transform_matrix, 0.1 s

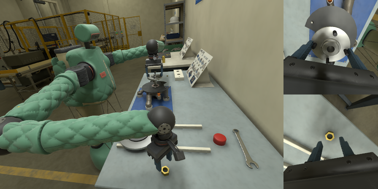R 689 -653 66, 0 0 -100, -61 -80 0, 50. L 587 -39 211, 0 0 -100, -100 -5 0, 99. Base. Camera 729 -974 535, -24 86 -45, 97 21 -12
right matrix: 0.795 -0.606 0.001 0.689 -0.606 -0.795 0.004 -0.653 -0.002 -0.003 -1.000 0.066; gripper: 0.050
left matrix: 0.047 -0.999 -0.001 0.587 -0.999 -0.047 -0.001 -0.039 0.001 0.001 -1.000 0.211; gripper: 0.099
base: 0.000 0.000 0.000

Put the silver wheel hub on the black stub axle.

right matrix: 0.795 -0.606 0.001 0.689 -0.606 -0.795 0.003 -0.653 -0.001 -0.003 -1.000 0.067
left matrix: 0.047 -0.999 -0.005 0.586 -0.999 -0.047 -0.005 -0.038 0.004 0.005 -1.000 0.209; gripper: 0.089
